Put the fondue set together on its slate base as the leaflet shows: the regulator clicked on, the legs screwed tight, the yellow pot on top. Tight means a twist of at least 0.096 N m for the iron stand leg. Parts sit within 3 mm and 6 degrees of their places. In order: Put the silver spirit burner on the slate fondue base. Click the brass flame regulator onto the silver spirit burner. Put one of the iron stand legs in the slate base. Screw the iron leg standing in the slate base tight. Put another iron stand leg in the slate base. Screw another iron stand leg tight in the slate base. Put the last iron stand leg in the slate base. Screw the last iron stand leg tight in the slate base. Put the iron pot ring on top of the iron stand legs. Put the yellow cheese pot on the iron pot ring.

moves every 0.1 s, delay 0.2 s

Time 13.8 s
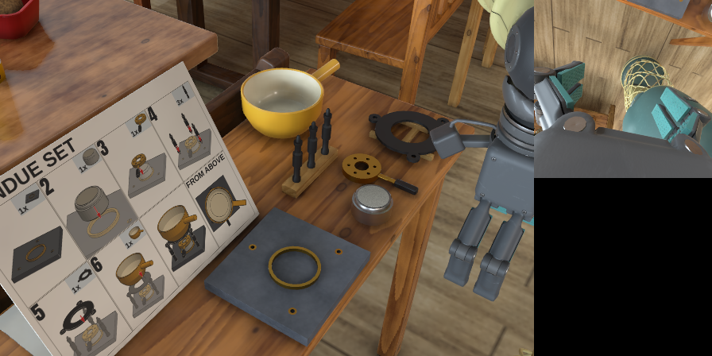C541 R553617355500600500559500581112e575573473

hold
R499503507500502500500
R498508517500504500500
R496514530500506500500
R495519541500509500482
R494523547500511500500
R494524549500511500500
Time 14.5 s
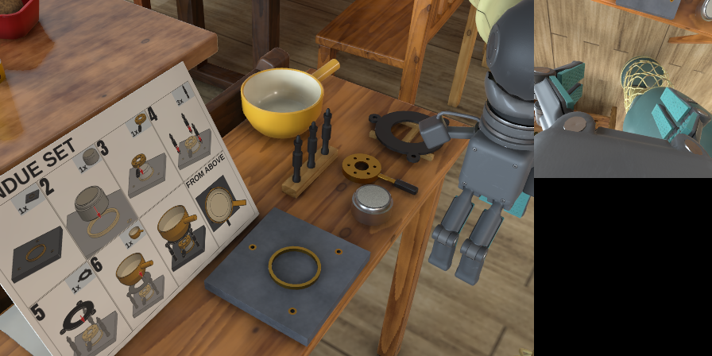C541 R552622365500600500565500576109e576574480

R494524548500511500500
R494523547500511500500
R494523547501510500500
R494523548501510499500
R494523548500511499500
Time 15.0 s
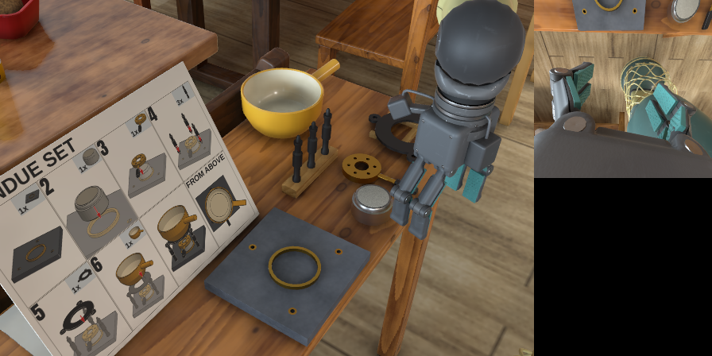C541 R549635391500600499580501561094e584581504

R493523548500511500500
R493523548501511500500
R493524547501511500500
R494526545501510500500
R495527544501510500500e521520529
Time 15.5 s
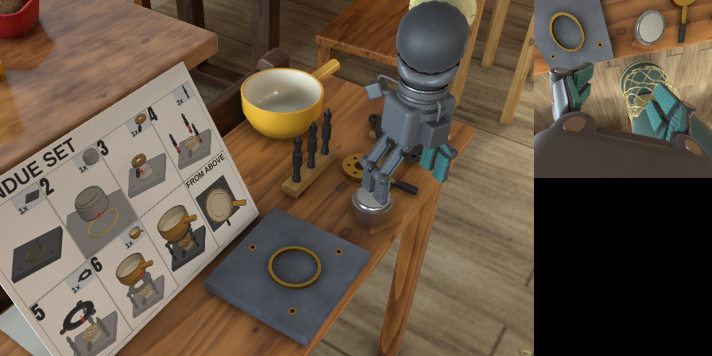C541 R545650421500600499591500541094e599592528

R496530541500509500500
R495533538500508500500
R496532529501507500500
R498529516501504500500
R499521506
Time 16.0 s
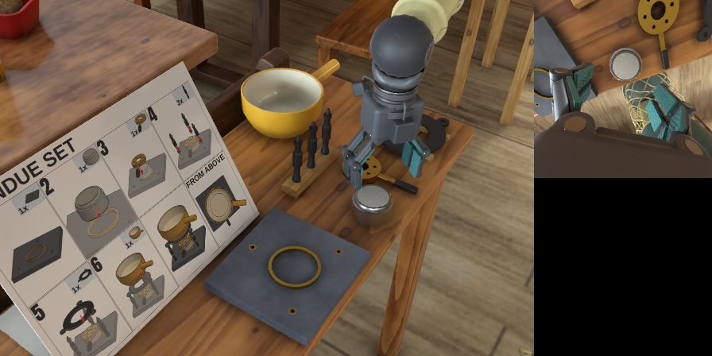C541 R543665441501600499596500526094e608601541

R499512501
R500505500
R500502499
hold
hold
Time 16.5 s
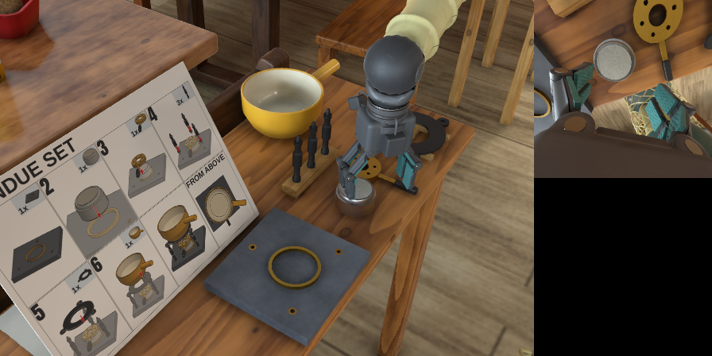C541 R542674444500600500597500524094e609606543

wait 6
R492500505500502500500
R484500512500504500500e500505502
R479501516500505500500e500506502
R478501516500505501500e500503501
R482500512500504501500e499503500
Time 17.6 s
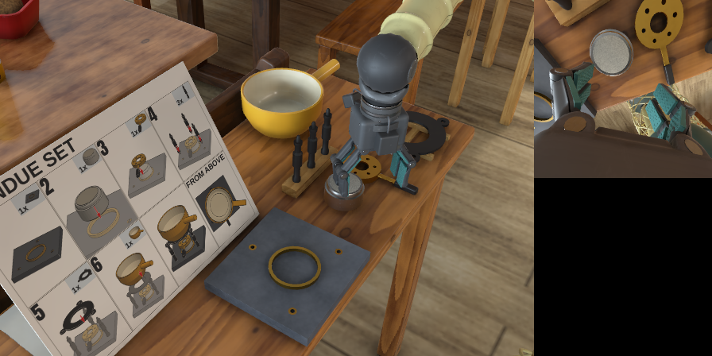C541 R539674447500600500598500521094e609607544

R488499508
R494500504500501500500
hold
R500499500
hold
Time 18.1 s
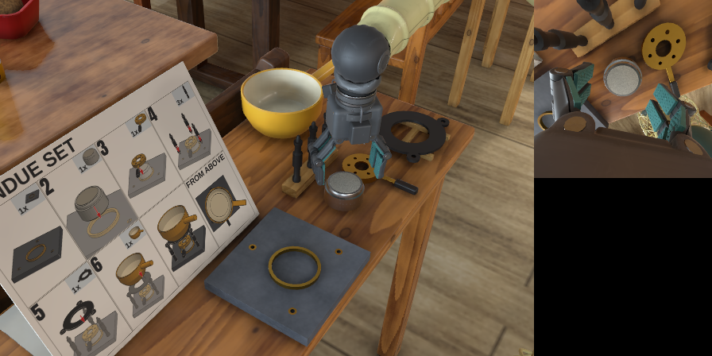C541 R531674453500600499599500515094e609608544

R500500500
hold
R500502499
R500509500
R500516501
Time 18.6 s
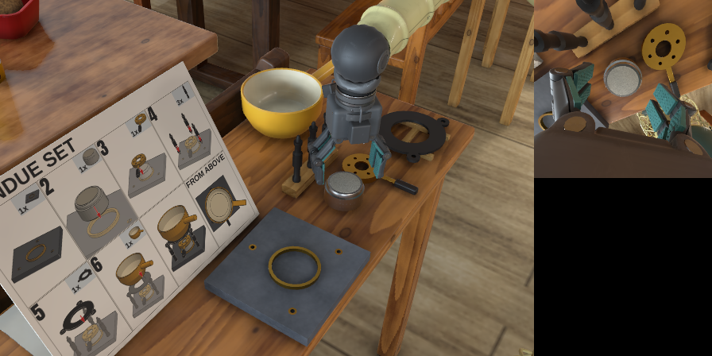C541 R531674453500600499599500515094e609608544

R499520501
R499520500
R500516499
R501511499
R501506500
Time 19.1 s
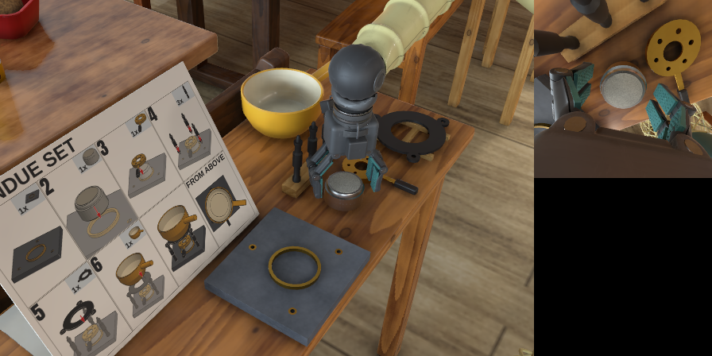C541 R530683453500600499599500515094e608612544

hold
hold
R500499499500500500460
R500499500500500500460
R500500500501500500460
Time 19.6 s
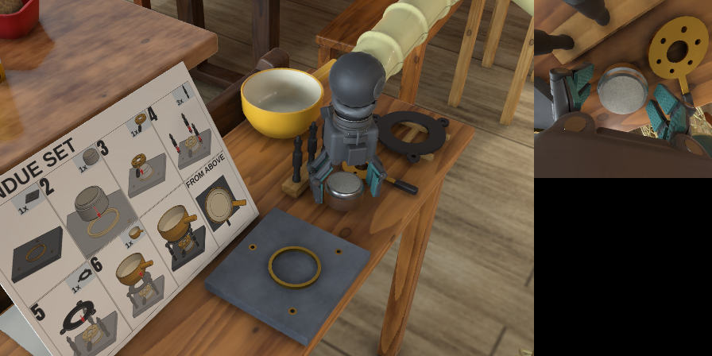C541 R531685453500600499599500515094e607614545

R500500500500500500460
R500501499500500500490
R500500500500500500490
R500500500500500500490
hold
hold
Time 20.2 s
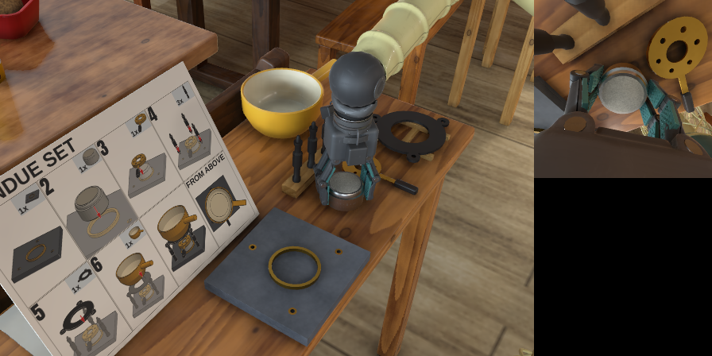C541 R531685453500600500599500515069e607613544

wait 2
R500492499
R500483499
R500476500e503491499
R500473500e503490499
R499477500
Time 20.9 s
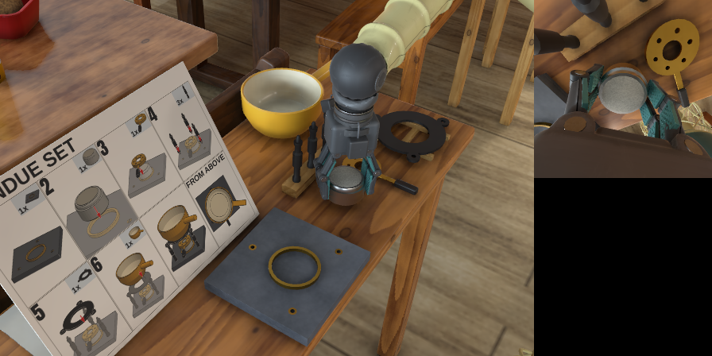C541 R531680453500600500599500515069e608611544

R500484500
R500492500
hold
hold
hold
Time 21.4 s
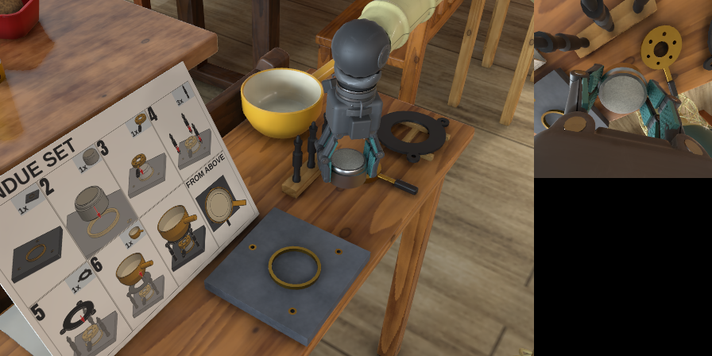C541 R531672453500600500599500515069e609607544

R494498488
R487497476
R481497464
R477496456e463496468
R476496452e462497464
R475497452e464496462
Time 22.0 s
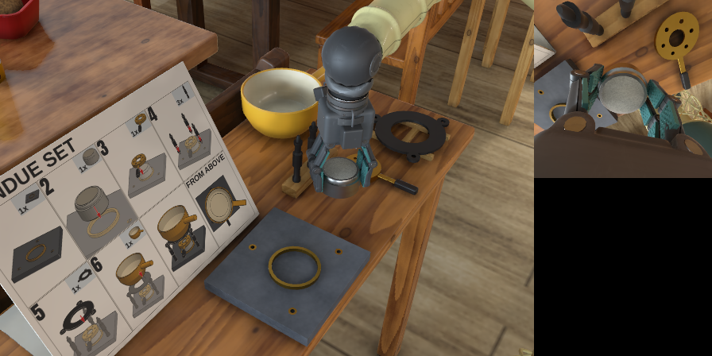C541 R525671444500600500599500515069e601605537

R476498452e466498462
R477499453
R479504457
R482507464
R489511477
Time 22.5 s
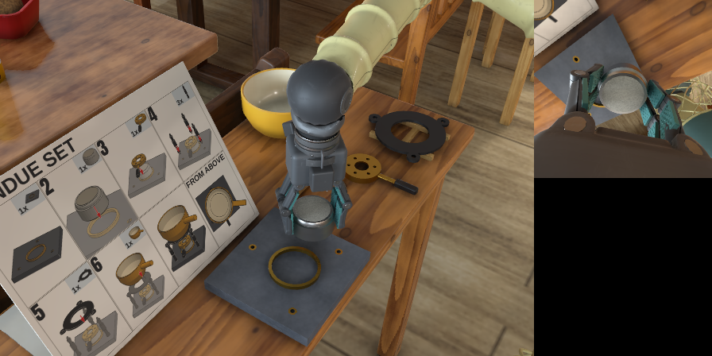C541 R512669418501600500599499515069e580604516

R495514489
R498512497
R499507499
hold
R500500500
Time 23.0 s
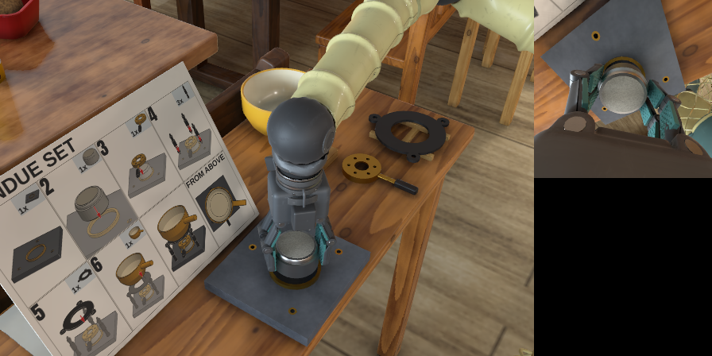C541 R506676407500600500599500515069e572607506

hold
hold
R501503500
R501507500
R500508500
R500507500
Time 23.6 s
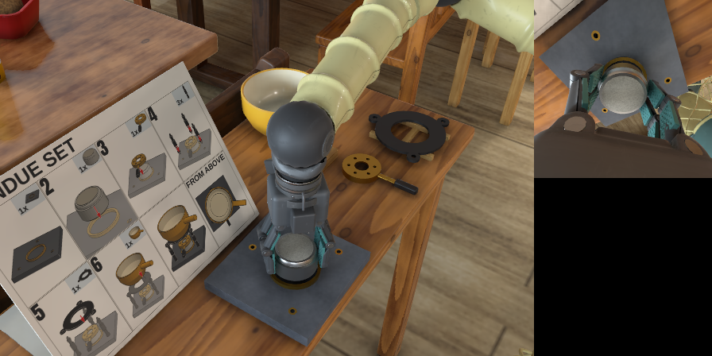C541 R506677406500600500599500515069e572608506

R501504500
hold
hold
hold
R500501500500500500520
hold
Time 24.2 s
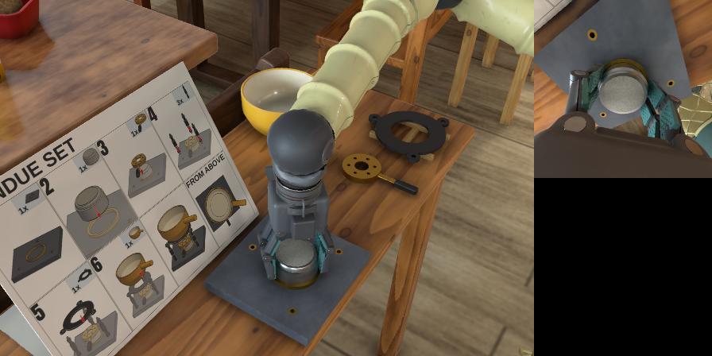C541 R506680407500600500599500515069e572608506

hold
hold
hold
hold
R500489500
R500479500
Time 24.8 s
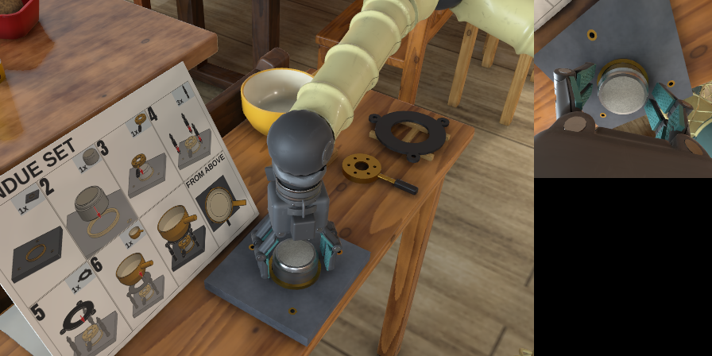C541 R506680407500600500599500515090e572609506

R503477504500498500500
R506481512500496500500
R513486527500491500500
R521490539500487500504
R525493546500484500500e530506542
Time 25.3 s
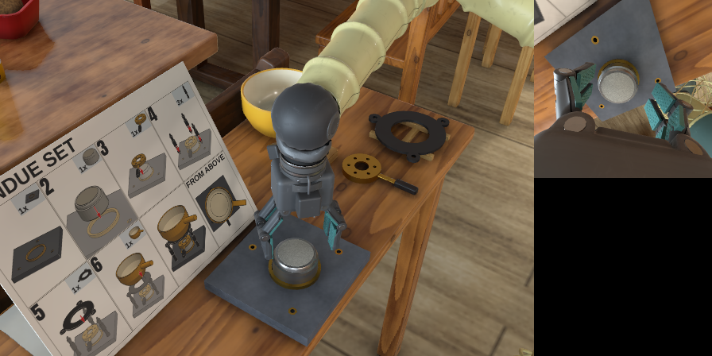C541 R508670411500600500598500520090e575604508

R525496549500483499500e533509543
R525500549500483499500e535510541
R525501549501484499500e537510540
R526502549501484500500
R526502549500483500500
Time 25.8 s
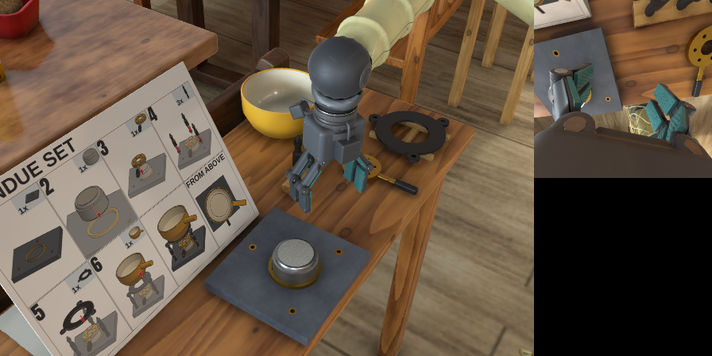C541 R523668439500600500586501551094e596608534

R526504549500483499500
R525506548501483499500
R522510543501485499500e538516527
R519512537501487499500e532519522
R513515525500491499500e523514515
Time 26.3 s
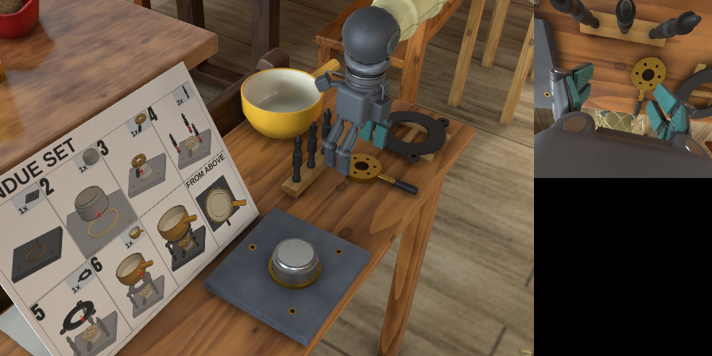C541 R536670463499600500567501574094e616613550

R507517513500496500500e513509508
R502513504501498500500e504505503
R500508501e500504501
R500504500
hold
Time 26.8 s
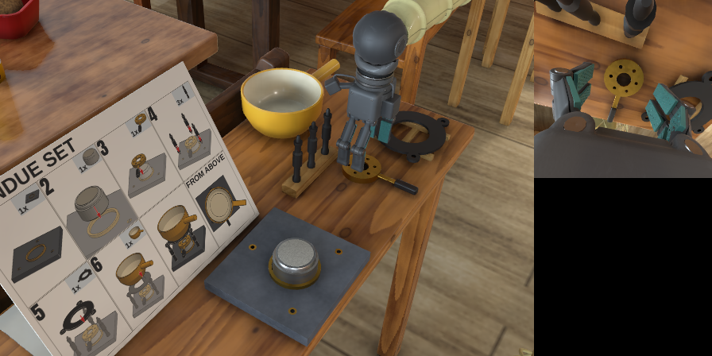C541 R541678472500600500558500581094e627620557

hold
hold
R500507500
R500514500
R501517500
R501515500500501500500
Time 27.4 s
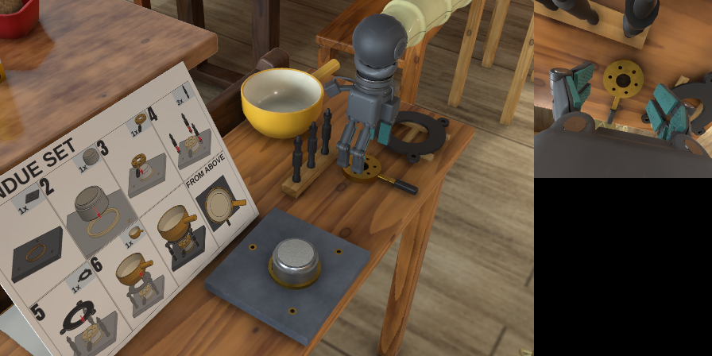C541 R541680472500600500558500581094e627621557

R500512500
R499509500
R499505499
hold
hold
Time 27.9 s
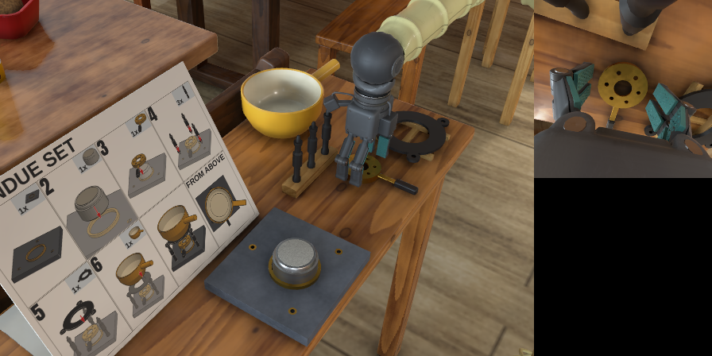C541 R541687472500600500559500581094e626625557

R500500500500500500460
R500500500500500500460
R500500500500500500460
R500499500500500500460
R500500500500500500490
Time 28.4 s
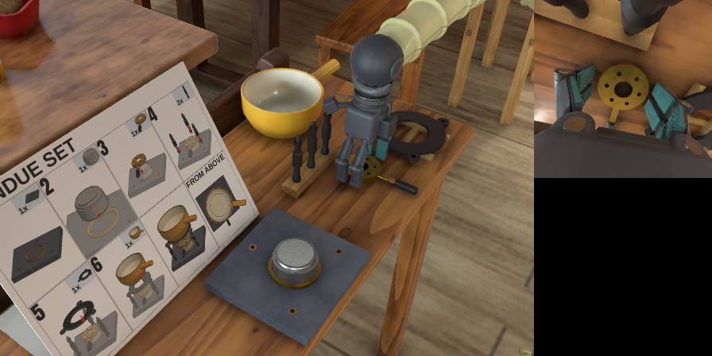C541 R541688472500600500559500581081e626625557

R500500500500500500490
R500500499500500500490
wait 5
R500492500
R500483500e502494500
R501475500e502491499
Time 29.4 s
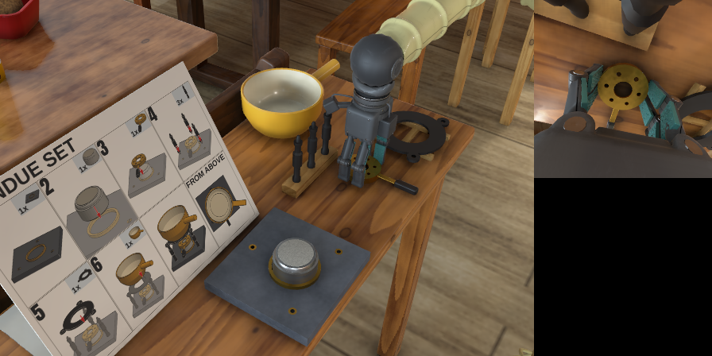C541 R541688472500600500559500581071e626625557

R501473500e502487498
R500476500e501489498
R500484499
R500492499
hold
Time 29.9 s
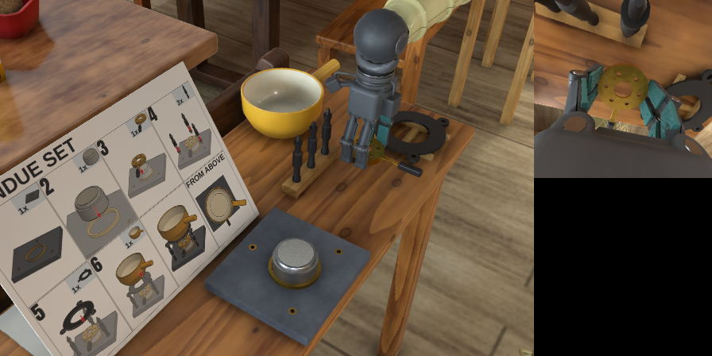C541 R541675472500600500559500581071e627619557

hold
hold
R494498490
R488496478
R481494465
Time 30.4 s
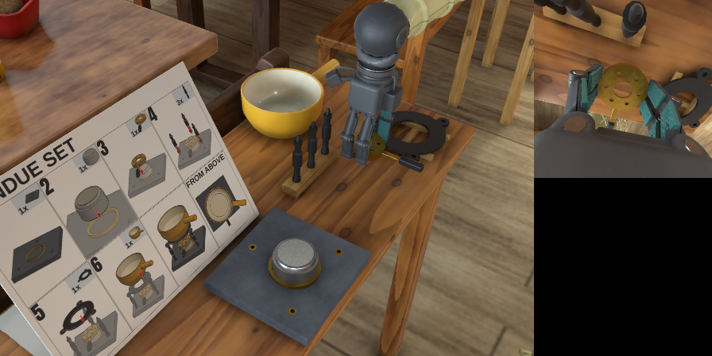C541 R541674472500600500559500581071e627619557

R477492456500499500500
R475492453e456492471
R475491453e457493468
R475491454e460493467
R476491453500499501500e462493466
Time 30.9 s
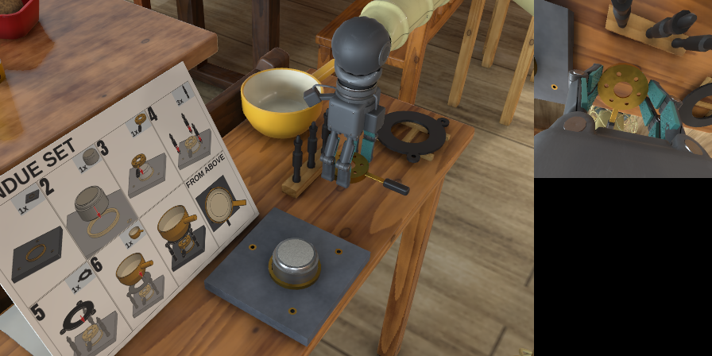C541 R528669448501600500558500581071e603613541

R476492452
R476493452
R476495452
R477497453499499500500
R479500458
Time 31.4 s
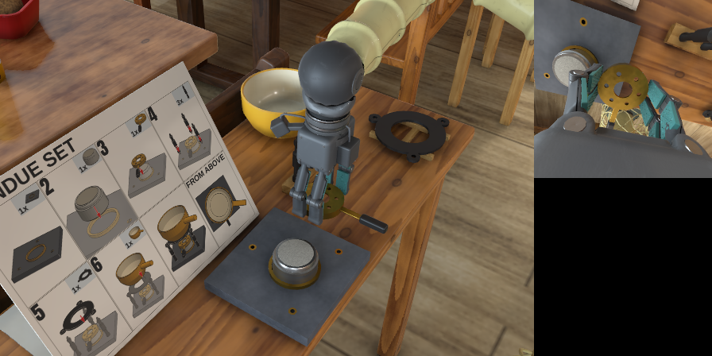C541 R515666424500600501557499582071e586609525

R482504466
R488509479
R494513490
R498512497
R500508500
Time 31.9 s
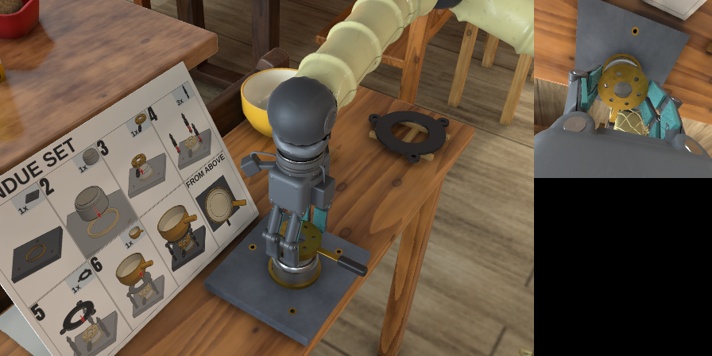C541 R506669406501600500557500582071e572609507

hold
hold
R500500500
Re499503500
hold
hold
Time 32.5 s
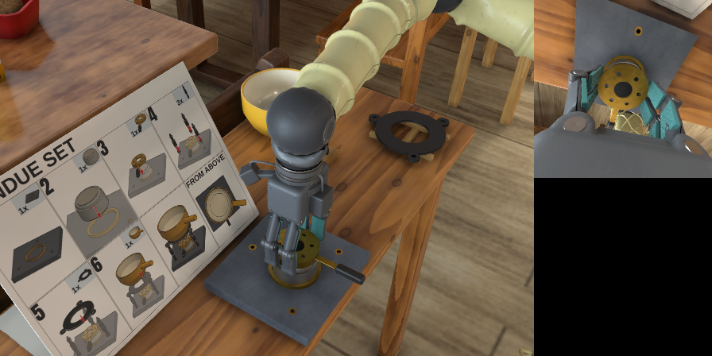C541 R506671406500600500557500582071e572611507

R501504501
R501508501
R500509501
R500508500
R501506499
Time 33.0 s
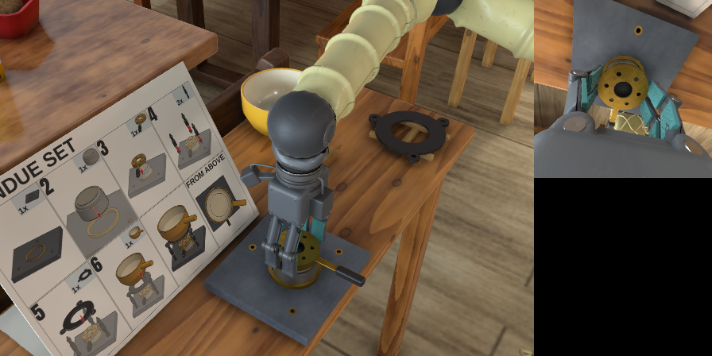C541 R506673406500600500557500582071e571612507

R501504500
R500504500500500500500
hold
R500502500
R500499500
R500497500
R500495500
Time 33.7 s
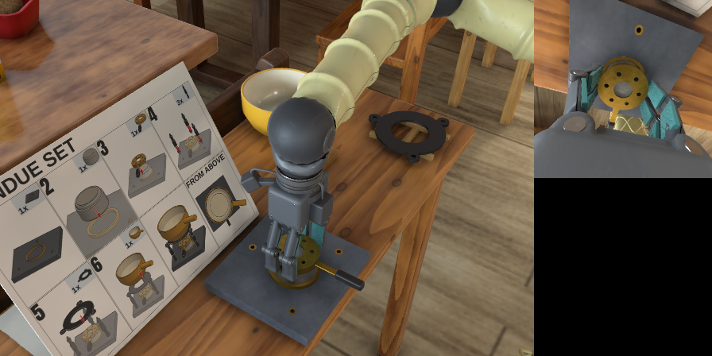C541 R506675407500600500557500582071e571613507

R501495499
hold
hold
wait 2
R500502500
R500505500500500500519
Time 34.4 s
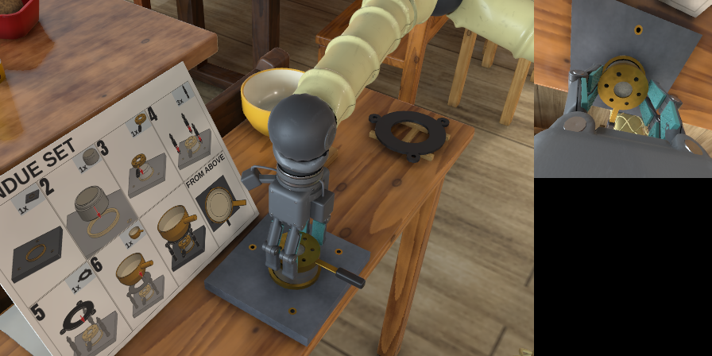C541 R506674406500600500557500582071e571612507

hold
hold
hold
R500500500
hold
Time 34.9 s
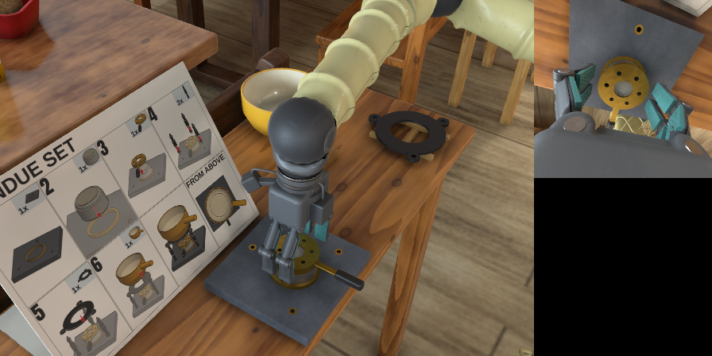C541 R506675406500600500557500582090e571613507

hold
R500491501
R500482503500502500500
R500478510500507500500
R501479518500512500500
R501481525500515500500
R502483527500517500460
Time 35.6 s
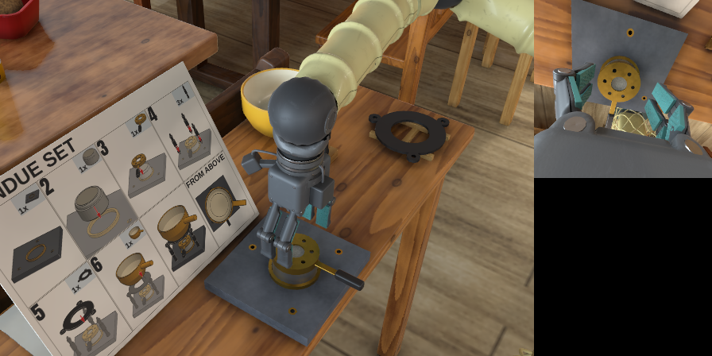C541 R506666411500600500565500576090e575608510

R501485527500518500460
R501486527500518500460
R502488527500518499474e515494515
R502488527500518499500e515494515
R501489527501518500500e515492513
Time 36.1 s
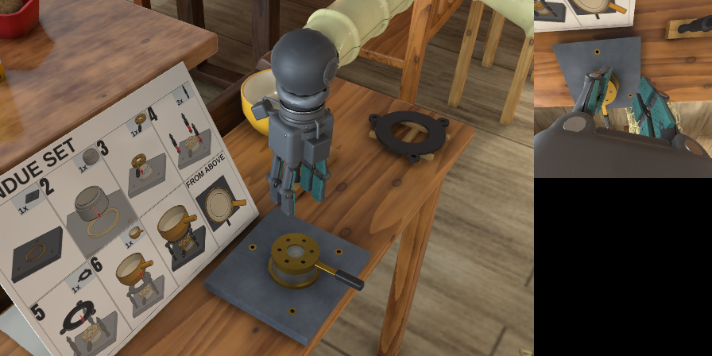C541 R507658426500600499587500550040e584602519

R501489527501518500500
R501490527500517500500
R500490528500517500500
R501490528500518500500
R501491527500518500500
